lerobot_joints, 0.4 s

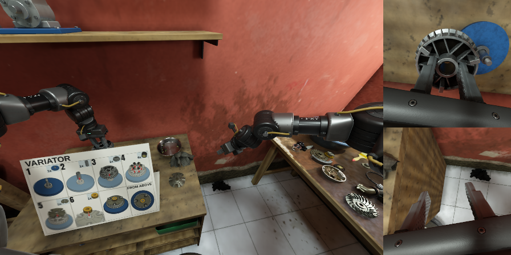R joints 97 25 -113 101 -45 -14 124, 607 -93 103, 39 31 -87, 63 -78 0, 55. L joints 108 56 -123 74 -75 14 -58, 533 552 121, 0 0 -100, -24 97 0, 33. Torso joints 735. Base. Camera 135 14 622, 77 11 -63, 14 -99 0
{"right_j1.pos": 97.3, "right_j2.pos": 24.5, "right_j3.pos": -112.7, "right_j4.pos": 100.5, "right_j5.pos": -44.9, "right_j6.pos": -14.4, "right_j7.pos": 123.7, "right_grip.pos": 50, "left_j1.pos": 107.6, "left_j2.pos": 55.8, "left_j3.pos": -122.6, "left_j4.pos": 74.4, "left_j5.pos": -75.1, "left_j6.pos": 14.3, "left_j7.pos": -58.5, "left_grip.pos": 30, "t1.pos": 734.6, "forward.pos": 0.0, "left.pos": 0.0, "turn_left.pos": 0.0}

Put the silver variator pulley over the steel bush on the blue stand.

{"right_j1.pos": 97.3, "right_j2.pos": 24.5, "right_j3.pos": -112.7, "right_j4.pos": 100.6, "right_j5.pos": -44.9, "right_j6.pos": -14.5, "right_j7.pos": 123.7, "right_grip.pos": 50, "left_j1.pos": 108.0, "left_j2.pos": 56.3, "left_j3.pos": -122.7, "left_j4.pos": 73.6, "left_j5.pos": -75.5, "left_j6.pos": 14.4, "left_j7.pos": -58.7, "left_grip.pos": 1, "t1.pos": 734.7, "forward.pos": 0.0, "left.pos": 0.0, "turn_left.pos": 0.0}
